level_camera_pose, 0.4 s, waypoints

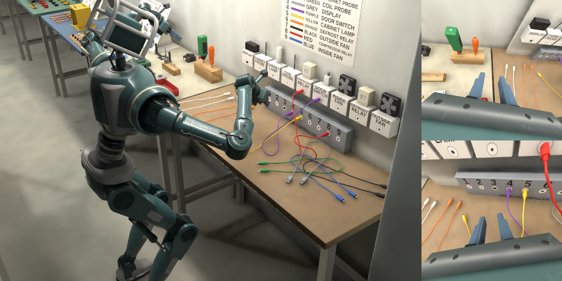R 192 875 1708, 42 71 56, 80 0 -60, 25. L -190 718 2135, 67 70 24, 34 0 -94, 30. Base. Camera 1021, -2 53 85, 100 4 0
R548719677542571556580500440025 L453679784567570524534500406030 B500500500

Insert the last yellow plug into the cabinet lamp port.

R528740700528571564592500461025
